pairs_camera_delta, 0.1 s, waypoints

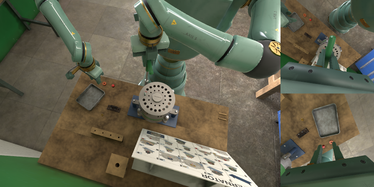R -220 -69 779, 0 40 91, -82 -53 23, 33. L 28 -113 577, 0 41 91, 99 -15 7, 14. Base. Camera 1574, 0 -41 -91

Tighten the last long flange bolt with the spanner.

R: position x=+0 y=-1 z=+0 | L: position x=+0 y=-1 z=+0 rotation rx=+0.1 ry=+15.5 rz=+35.7 grip=-14 | base forward=+0 left=+0 turn_left=-0.1
